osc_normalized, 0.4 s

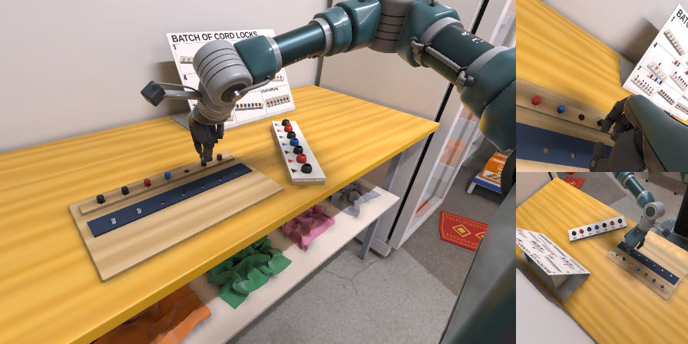R 576 -48 71, 0 0 -100, 93 -36 0, 6, tips 18 32 107, 18 62 108, 6 43 74, -10 40 66, -21 39 59. Base. Camera 138 249 367, 57 -62 -53, -71 -70 4

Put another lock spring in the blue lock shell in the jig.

[-0.006, 0.477, -0.006, 0.000, 0.003, 0.447, 0.87, 0.000, 0.000, 0.000, 0.000, 0.000, 0.000, 0.000, 0.000, 0.000, 0.000, 0.000, 0.000, 0.000, 0.000, 0.000, 0.000, 0.000, 0.000]
